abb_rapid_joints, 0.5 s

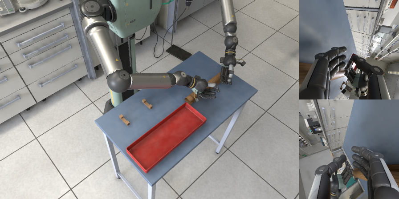R joints 74 21 -113 98 4 -30 -89, 585 142 72, 56 67 -48, -40 -28 -87, 14, tips 0 -16 145, 23 15 146, 0 15 147, -23 15 147. L joints 74 72 -113 103 3 12 -105, 583 255 76, 57 -66 -48, 41 -28 87, 15, tips 0 17 145, 23 -15 146, 0 -15 146, -23 -15 146. Torso joints 785. Base. Camera 987 -681 1112, -46 40 -80, 65 76 0
T_ROB_R: MoveAbsJ [73.8,20.9,-113.1,97.5,4.3,-30.5,-88.5], vmax, fine, tool0;
T_ROB_R: g_MoveTo 13.9;
T_ROB_R: Set_thumb [0.0,-16.3,145.0];
T_ROB_R: Set_index [23.0,15.1,146.3];
T_ROB_R: Set_middle [0.0,15.3,146.9];
T_ROB_R: Set_ring [-23.0,15.3,146.9];
T_ROB_L: MoveAbsJ [74.0,72.1,-112.9,102.9,3.1,12.0,-104.8], vmax, fine, tool0;
T_ROB_L: g_MoveTo 14.8;
T_ROB_L: Set_thumb [0.0,17.1,144.6];
T_ROB_L: Set_index [23.0,-15.5,146.5];
T_ROB_L: Set_middle [0.0,-15.4,146.4];
T_ROB_L: Set_ring [-23.0,-15.4,146.3];
Set_torso [785.2];
Set_base [0.0,0.0,0.0];

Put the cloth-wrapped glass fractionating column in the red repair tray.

T_ROB_R: MoveAbsJ [76.7,19.1,-101.6,102.7,-30.6,-37.8,-59.5], vmax, fine, tool0;
T_ROB_R: g_MoveTo 53.5;
T_ROB_R: Set_thumb [0.0,-38.0,145.1];
T_ROB_R: Set_index [23.0,35.9,146.5];
T_ROB_R: Set_middle [0.0,36.0,147.0];
T_ROB_R: Set_ring [-23.0,35.9,147.0];
T_ROB_L: MoveAbsJ [82.2,76.0,-110.2,112.8,-18.9,-0.8,-90.4], vmax, fine, tool0;
T_ROB_L: g_MoveTo 54.1;
T_ROB_L: Set_thumb [0.0,37.9,144.7];
T_ROB_L: Set_index [23.0,-36.9,146.5];
T_ROB_L: Set_middle [0.0,-36.8,146.4];
T_ROB_L: Set_ring [-23.0,-36.9,146.4];
